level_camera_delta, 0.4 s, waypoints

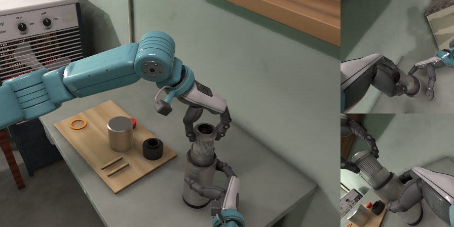R 95 568 508, -64 17 75, 76 0 65, 64, tips 15 9 124, 21 88 126, 5 88 125. L 93 452 512, 2 100 3, -98 3 -19, 37, tips 16 -19 124, 21 -72 125, 4 -71 125. Camera 673, 2 61 79, 100 -4 0

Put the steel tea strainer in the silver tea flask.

R500500500500500500485t502537492i499476497m500485497 L499510500500500500485t501484497i499512497m500506498
